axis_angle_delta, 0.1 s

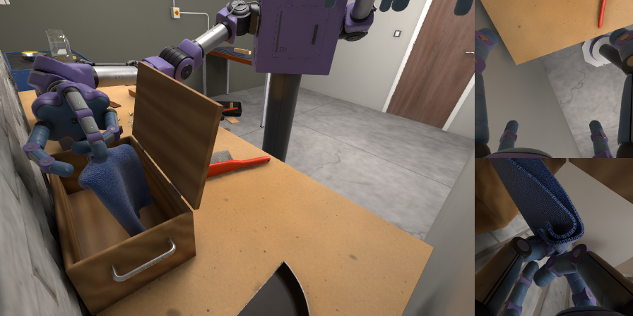R 844 -532 249, 76 59 -28, 21 18 96, 2, tips 0 -8 177, -23 0 138, 2 14 180, -50 0 179. L 685 -7 500, 0 0 -100, -44 -90 0, 195, tips 0 110 179, 110 0 179, 0 -110 179, -110 0 179. Camera 1196 -324 478, -84 7 -54, 5 100 5

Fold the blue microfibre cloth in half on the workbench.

right position: -0.6 0.0 -2.8; rotation: -0.37 0.90 -0.22 4.6; gripper: 0.0; thumb: 0.0 0.5 -0.2; index: 0.0 0.0 0.0; middle: -0.3 -1.0 -0.6; ring: 0.0 0.0 0.0
left position: 0.0 0.0 0.0
